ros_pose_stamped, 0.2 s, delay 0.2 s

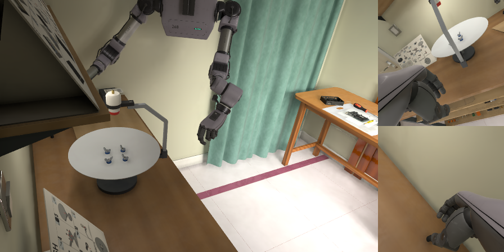R 470 -619 113, -1 0 -100, 72 -69 -1, 33, tips 15 23 124, 23 71 125, 5 71 125, -11 40 66, -27 38 59. L 648 138 204, 0 0 -100, -70 72 0, 23, tips 15 -28 124, 22 -66 125, 5 -65 125, -11 -40 66, -27 -38 60. Base. Camera 1672 52 857, -87 1 -50, -4 100 9
right_pose: {position: {x: 0.4696, y: -0.6191, z: 0.1129}, orientation: {x: -0.921, y: -0.391, z: 0.003, w: 0.003}}
right_gripper: {position: 0.0332}
right_thumb: {thumb_x: 0.0152, thumb_y: 0.0229, thumb_z: 0.1245}
right_index: {index_x: 0.0226, index_y: 0.0709, index_z: 0.1251}
right_middle: {middle_x: 0.0050, middle_y: 0.0712, middle_z: 0.1251}
right_ring: {ring_x: -0.0113, ring_y: 0.0400, ring_z: 0.0661}
right_little: {little_x: -0.0270, little_y: 0.0376, little_z: 0.0593}
left_pose: {position: {x: 0.6477, y: 0.1382, z: 0.2041}, orientation: {x: -0.377, y: 0.926, z: 0.000, w: 0.002}}
left_gripper: {position: 0.0230}
left_thumb: {thumb_x: 0.0152, thumb_y: -0.0279, thumb_z: 0.1238}
left_index: {index_x: 0.0222, index_y: -0.0662, index_z: 0.1251}
left_middle: {middle_x: 0.0050, middle_y: -0.0655, middle_z: 0.1252}
left_ring: {ring_x: -0.0113, ring_y: -0.0399, ring_z: 0.0659}
left_little: {little_x: -0.0270, little_y: -0.0376, little_z: 0.0596}
base: {forward: 0.0000, left: 0.0000, turn_left: 0.000}

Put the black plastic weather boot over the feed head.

right_pose: {position: {x: 0.4527, y: -0.6410, z: 0.0530}, orientation: {x: -0.923, y: -0.384, z: 0.001, w: 0.003}}
right_gripper: {position: 0.0331}
right_thumb: {thumb_x: 0.0154, thumb_y: 0.0231, thumb_z: 0.1242}
right_index: {index_x: 0.0227, index_y: 0.0703, index_z: 0.1253}
right_middle: {middle_x: 0.0050, middle_y: 0.0714, middle_z: 0.1250}
right_ring: {ring_x: -0.0113, ring_y: 0.0400, ring_z: 0.0662}
right_little: {little_x: -0.0271, little_y: 0.0376, little_z: 0.0595}
left_pose: {position: {x: 0.6477, y: 0.1386, z: 0.2041}, orientation: {x: -0.377, y: 0.926, z: 0.000, w: 0.002}}
left_thumb: {thumb_x: 0.0152, thumb_y: -0.0280, thumb_z: 0.1242}
left_index: {index_x: 0.0222, index_y: -0.0660, index_z: 0.1251}
left_middle: {middle_x: 0.0050, middle_y: -0.0654, middle_z: 0.1252}
left_ring: {ring_x: -0.0115, ring_y: -0.0398, ring_z: 0.0657}
left_little: {little_x: -0.0271, little_y: -0.0378, little_z: 0.0600}
